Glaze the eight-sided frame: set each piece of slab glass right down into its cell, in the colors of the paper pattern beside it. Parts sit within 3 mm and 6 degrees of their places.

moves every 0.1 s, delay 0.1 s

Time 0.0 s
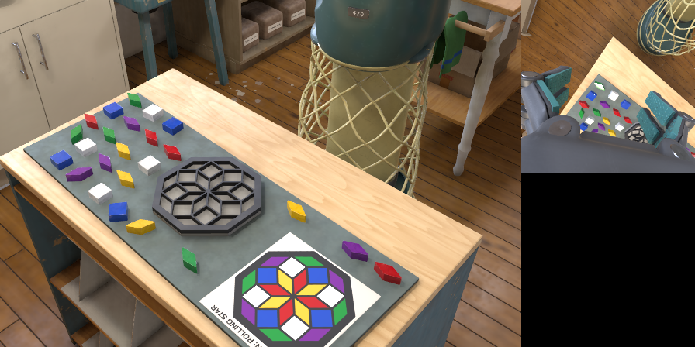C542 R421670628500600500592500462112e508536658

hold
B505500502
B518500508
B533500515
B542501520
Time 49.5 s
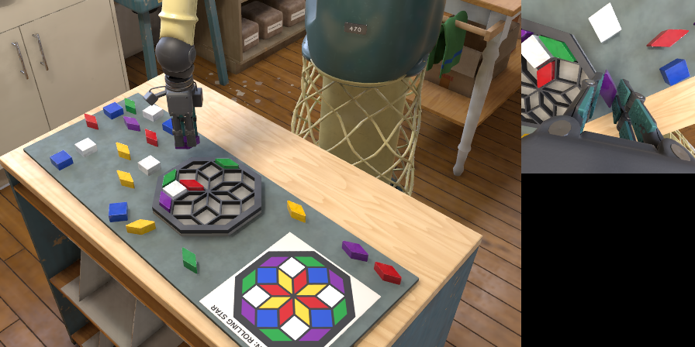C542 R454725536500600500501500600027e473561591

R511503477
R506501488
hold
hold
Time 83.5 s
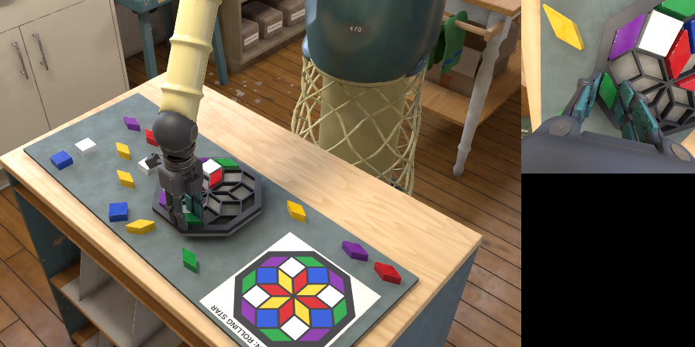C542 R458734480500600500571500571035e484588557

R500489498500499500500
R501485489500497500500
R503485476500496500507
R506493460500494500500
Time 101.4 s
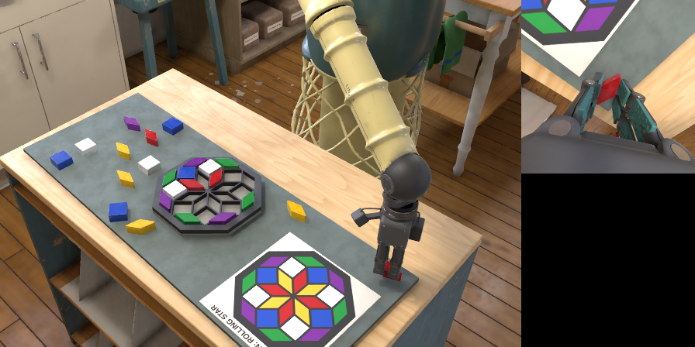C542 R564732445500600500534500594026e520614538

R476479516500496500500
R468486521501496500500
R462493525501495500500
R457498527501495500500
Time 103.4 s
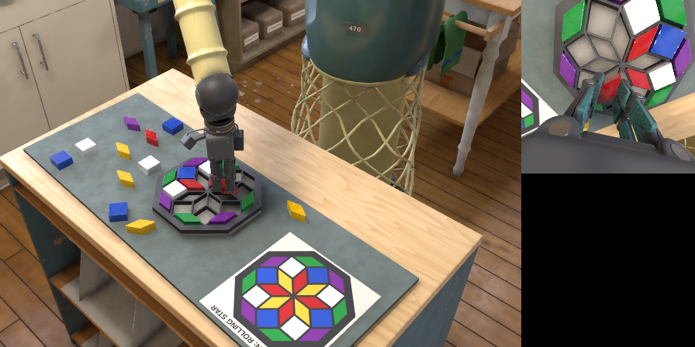C542 R478726500500600500500500600027e452584580

hold
R501504500
R501509500
R501511500
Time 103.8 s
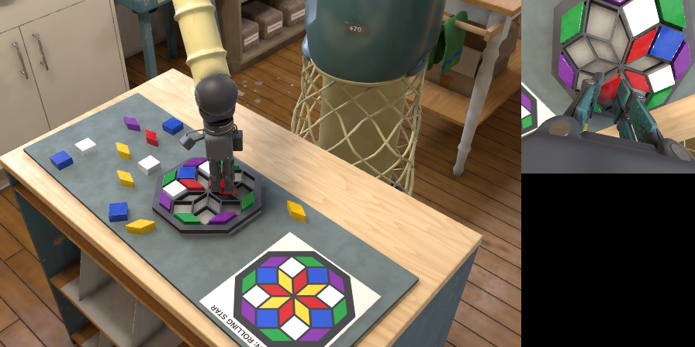C542 R477727500500600500500500600027e452584581

R500510500
R500509500
R500509500
R500507500
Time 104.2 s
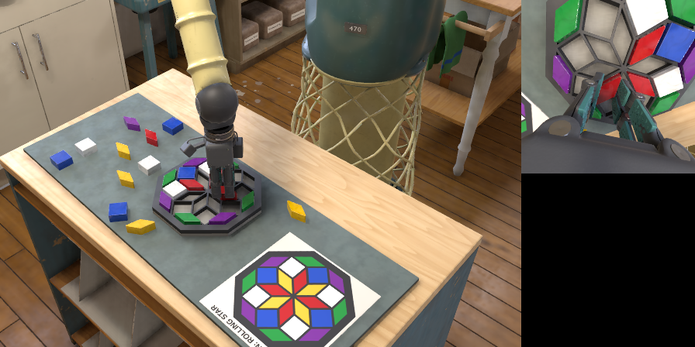C542 R477732499500600500500500600027e452586578

R500505500
hold
hold
hold
R501501500500500500514
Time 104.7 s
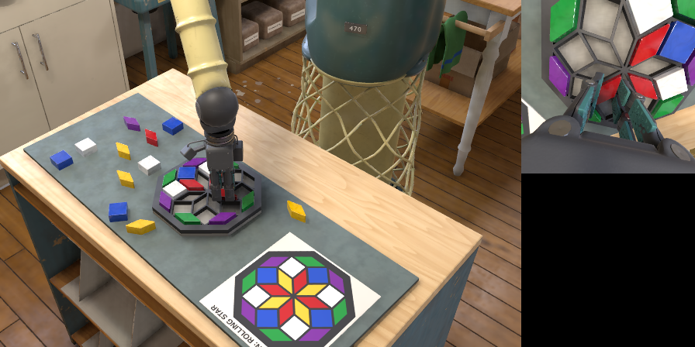C542 R477734499500600500500500600027e452587577

R501501500500500500508
R500500500
hold
hold
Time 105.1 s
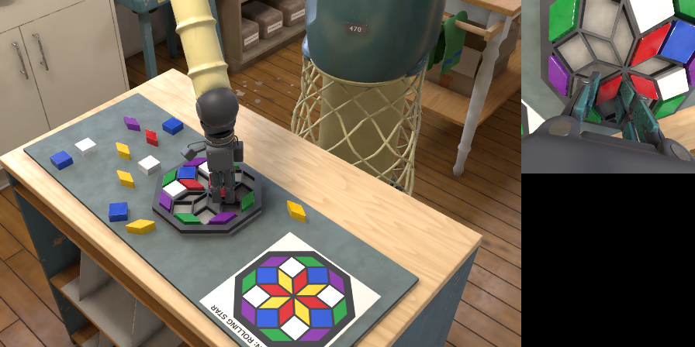C542 R478734499500600500500500600035e452587576

hold
R501497500
R501492500
R497487504500502500500
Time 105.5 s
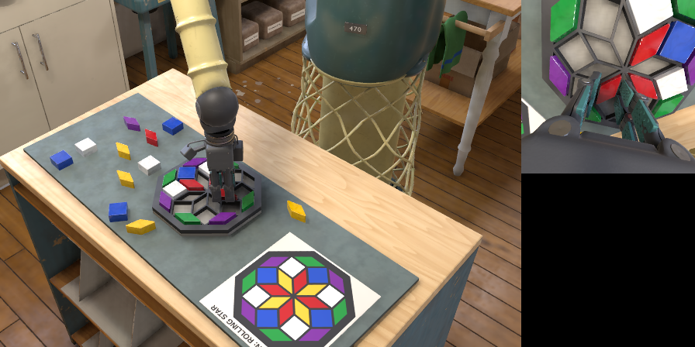C542 R478733499500600500500500600035e452587577

R492484510500504500500
R486487518500506500507
R479493525500508500500
R473498531501509500500
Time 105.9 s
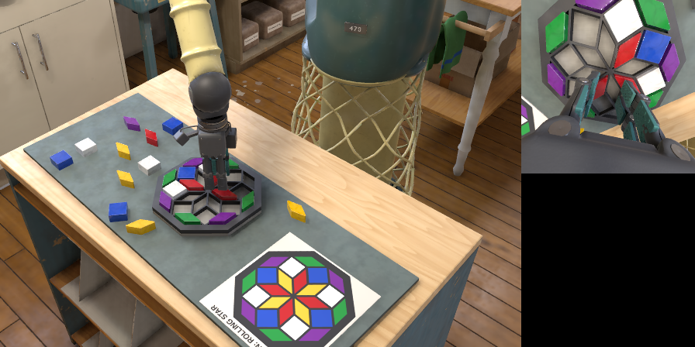C542 R473727505500600499507501600042e451582583

R469499536501510500500e483491529
R467500540500510500500
R466500541500509500500
R465499541501509500500
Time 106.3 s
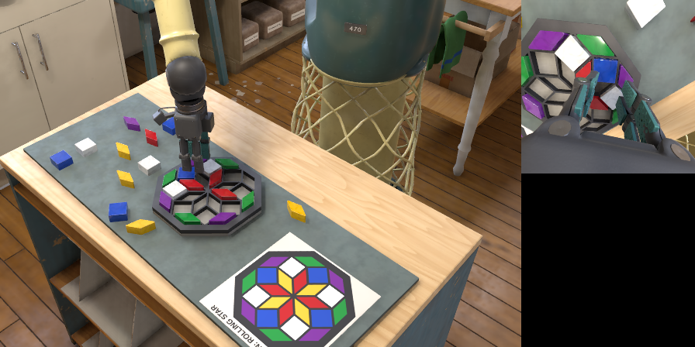C542 R458727522501600499522500598042e444578596

R466499540501509501500
R466500540501510501500
R466500540501510500500
R466501540501509500500e486497534
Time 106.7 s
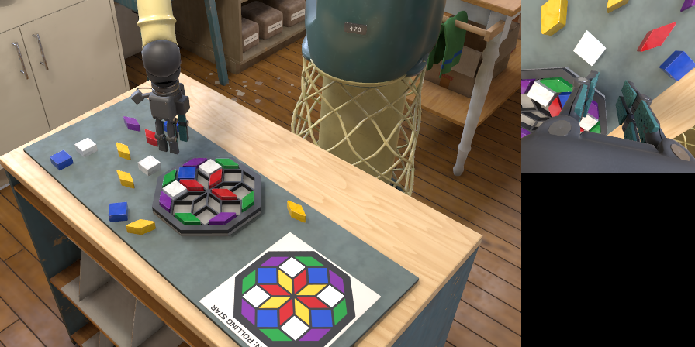C542 R443727539501600500536500593042e438574610

R465503540501509501500e488498531
R469505535501509501500
R477506527501508501500
R486505516500505501500
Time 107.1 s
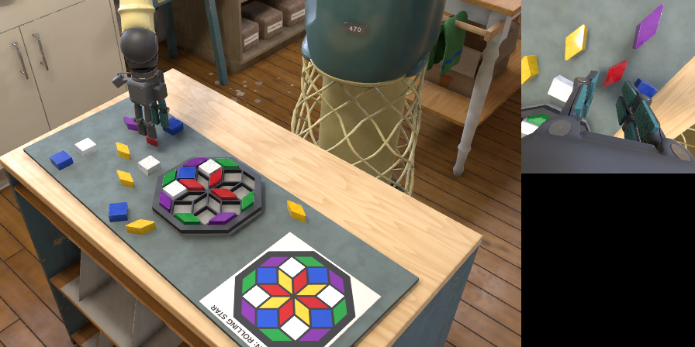C542 R429729556501600500549500587042e431573625

R495502506
R499500502501501501500
hold
hold
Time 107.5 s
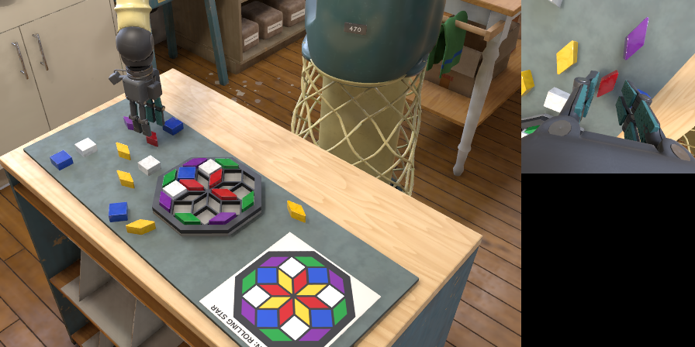C542 R426730559500600500552500585042e431573627

R501507499
R500514500
R500515500
R500511500
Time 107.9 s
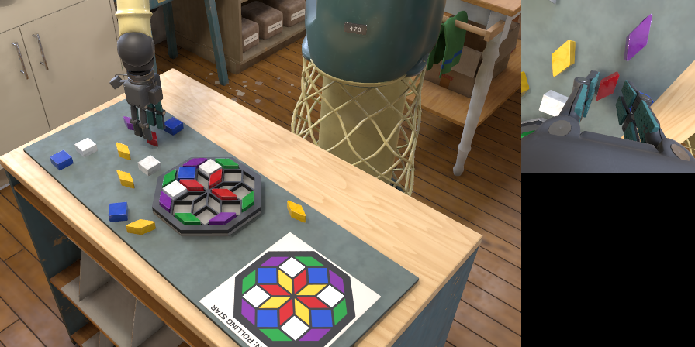C542 R426733559500600500552500586042e431574623

R501506500
hold
R500500500
R500500500500500500478
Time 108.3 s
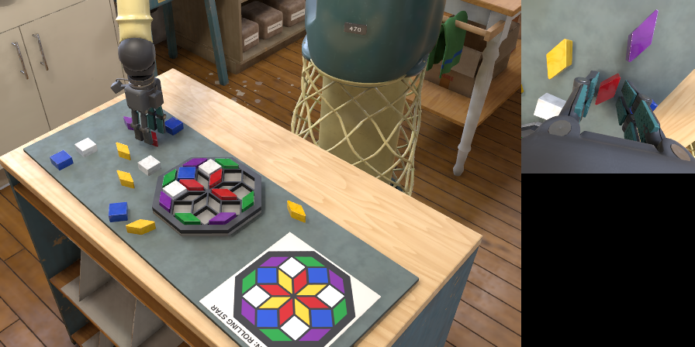C542 R426736559500600500552500586042e430576621

hold
hold
hold
R501498500
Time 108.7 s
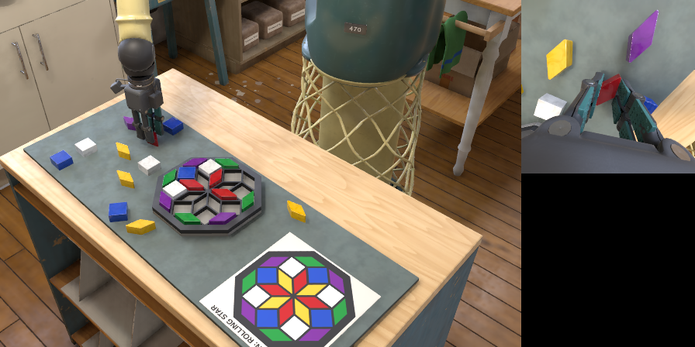C542 R426737559500600500552500586026e430576621

R501493500
R501486499
R504479493500504500504
R509476485500509500500
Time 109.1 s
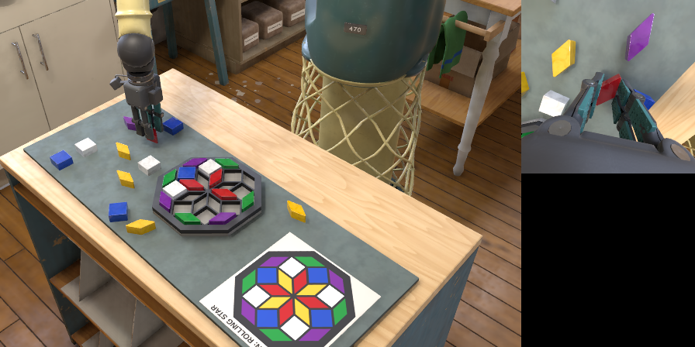C542 R426732558500600500553500585026e431575623

R514479476500514500500
R519485468500517500500
R523493463500518500500
R525498458500518500500e520501462
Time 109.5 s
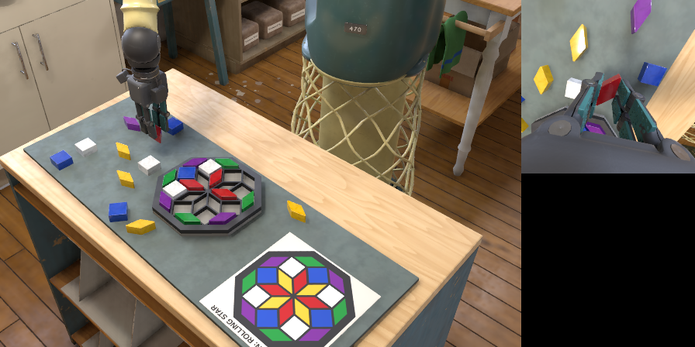C542 R433725547500600500570500571026e439569618

R526499456500518499500e520503462
R525500456500518499500e524503461
R526500455499518500500e526504462
R527499455499518500500
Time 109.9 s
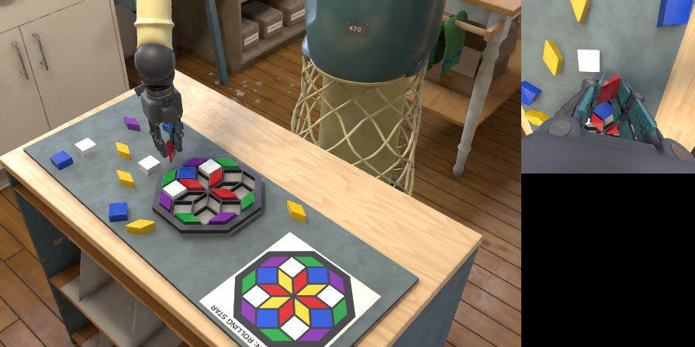C542 R444725528500600501587499549026e449570600

R526499456499518500500
R525500456500518500500
R525501456500518500500
R525502457499518500500
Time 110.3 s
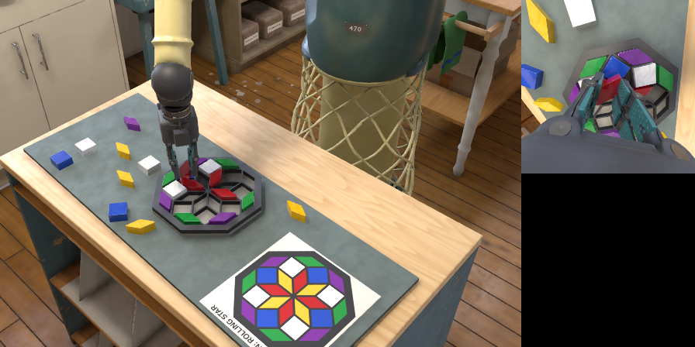C542 R456725508500600501597500523026e462573584

R521502466499516500500
R515502476499513500500
R507501488499507500500
hold
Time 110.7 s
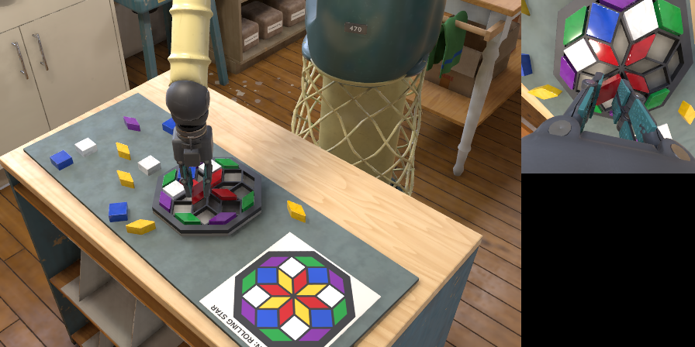C542 R464726494500600500600500501026e474577572

hold
R500499500500500500500
hold
R500503500
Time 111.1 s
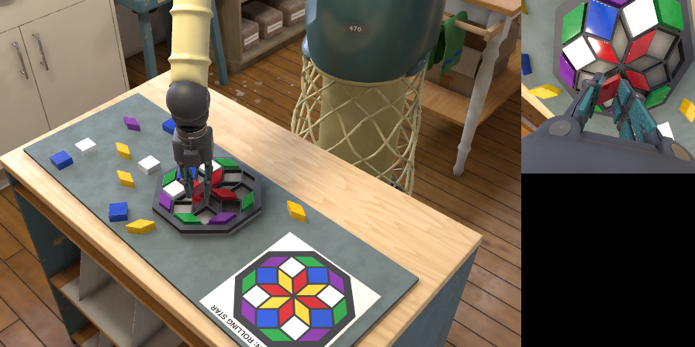C542 R464726494500600500600500500026e474577572

R499508501500501500500
R499510501
R500510500
R501509500
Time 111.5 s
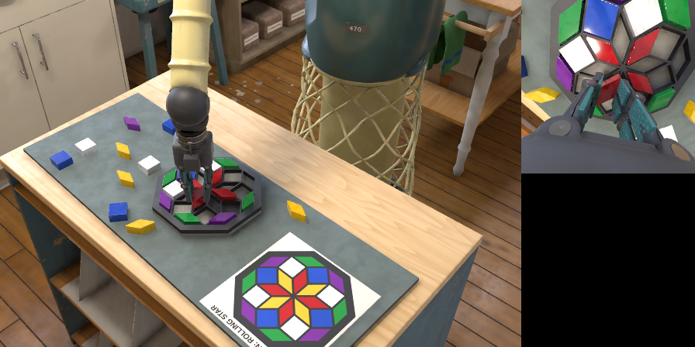C542 R464729494500600500600500499026e474579570

R501509501
R500508501
R500506500
R500503500
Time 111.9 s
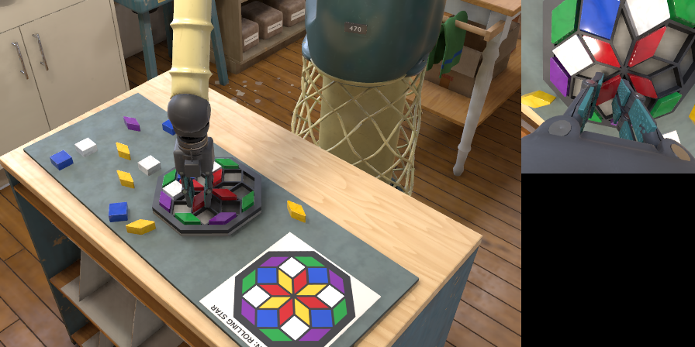C542 R464733494500600500600500499026e473581568

hold
hold
hold
R501500500500500500515
R501500500500500500508
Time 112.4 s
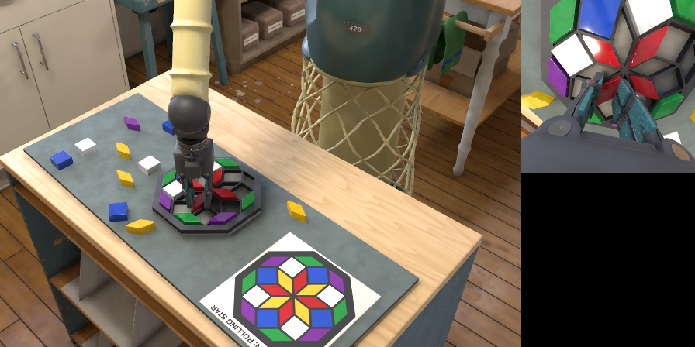C542 R464734494500600500600500499026e473582568

hold
hold
R500499500
R500494500
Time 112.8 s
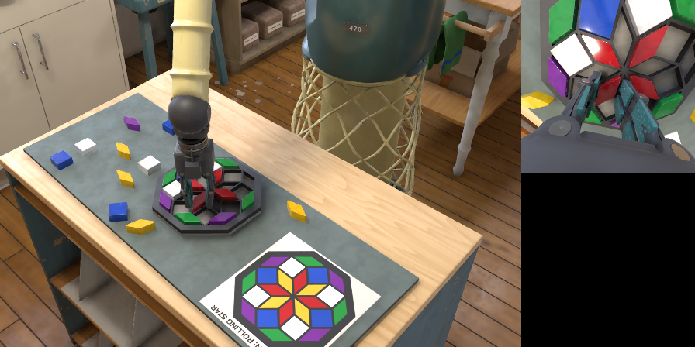C542 R464734494500600500600500499035e473582568

R499489500
R493485499
R485485499500498500520
R476491498500497500500
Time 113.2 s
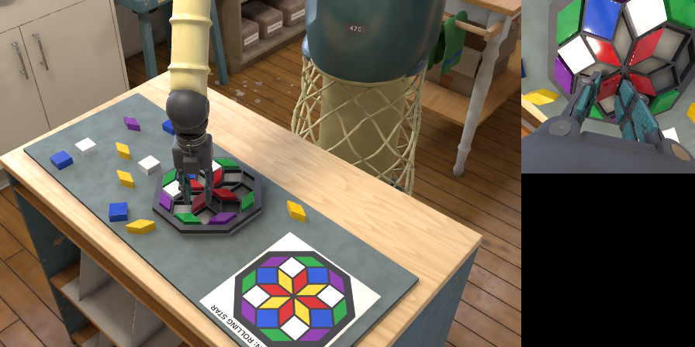C542 R463730494500600500600500499035e473579570

R469497497500496500500
R462500496500496500500
R457500496500496500500
R455501496500496500500
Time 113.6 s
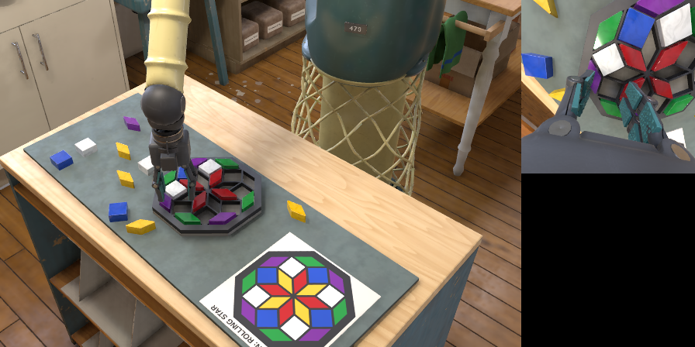C542 R449727492500600500600500505055e464582573

R455501496500496501500
R455502496500496501500
R457504495500496500500
R465506496500496500500
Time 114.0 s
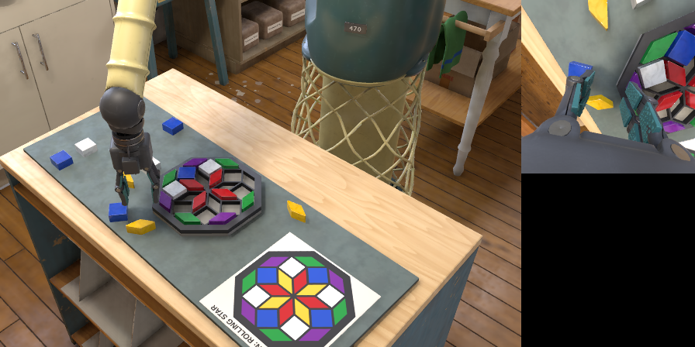C542 R429728491500600500599500511055e452588575

R476507498499497501500
R488503499
hold
hold
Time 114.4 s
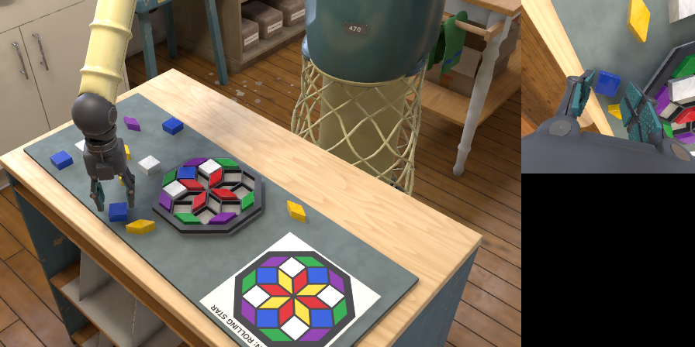C542 R417730489500600500599500516055e445594576

hold
R500508500
R500514500
R501514500
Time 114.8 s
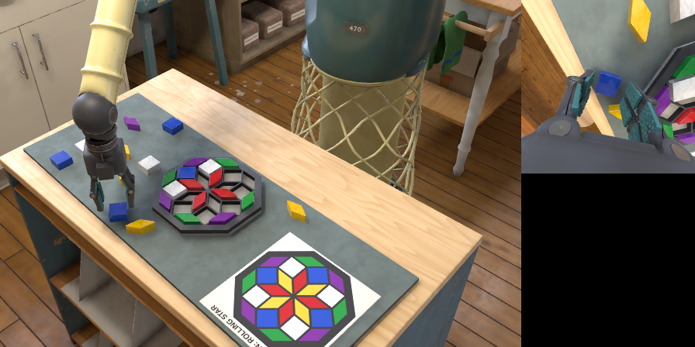C542 R417731489500600500599500515055e446595576

R501509499
R501505500
R501503500
hold
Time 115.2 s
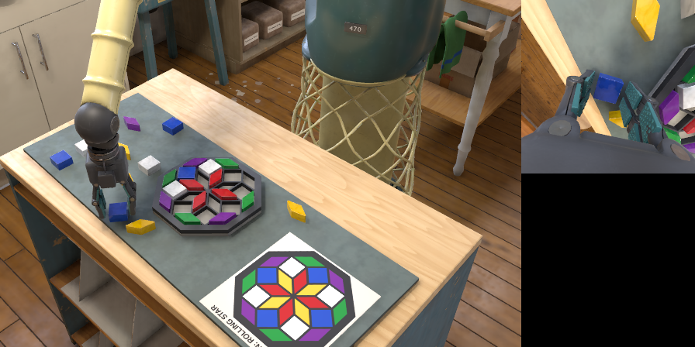C542 R417736489500600500599500516055e445598574

R500500500
R500499500500500500479
hold
hold
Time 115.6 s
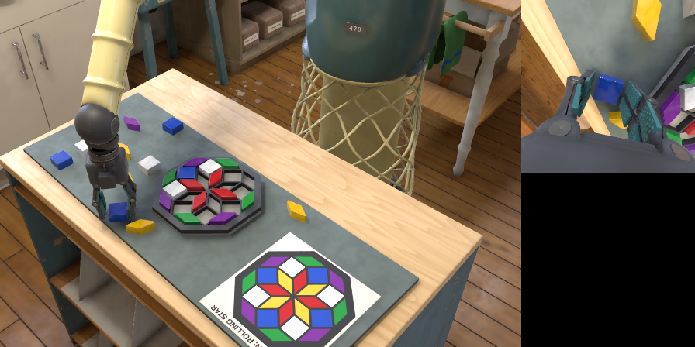C542 R417736489500600500599500516048e445598574

hold
R501499500
R501493500e498498504
R502485500500501500504
R507478501
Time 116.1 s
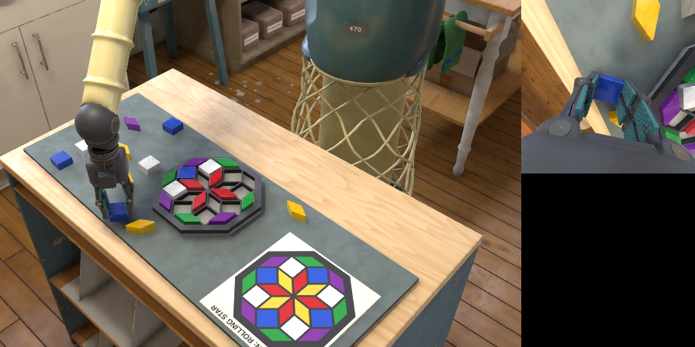C542 R418736489500600500599500515040e445597575

R515475501500502500500
R525479500501504500500
R533485500501504500500
R540493500501504500500
